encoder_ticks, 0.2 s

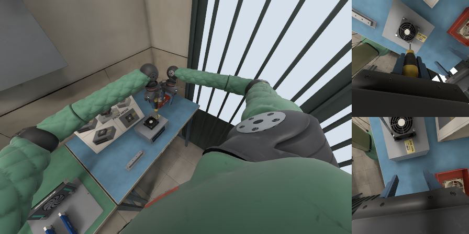R joints 38 64 -46 105 93 -83 -76, 679 -401 164, -11 41 -91, 96 28 1, 66. L joints 70 2 -80 98 71 -102 125, 609 -273 259, -1 0 -100, 55 -84 -1, 29. Torso joints 871. Base. Head -38 50. Camera 125 -56 765, 50 -39 -77, -62 -79 0
2481,2778,1521,3240,3105,1108,1185,66,2846,2070,1143,3163,2857,890,3474,29,871,0,0,2048,1615,2616

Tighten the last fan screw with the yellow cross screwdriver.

2481,2778,1521,3240,3105,1108,1185,66,2842,2071,1140,3162,2853,893,3472,0,871,0,0,2048,1615,2616
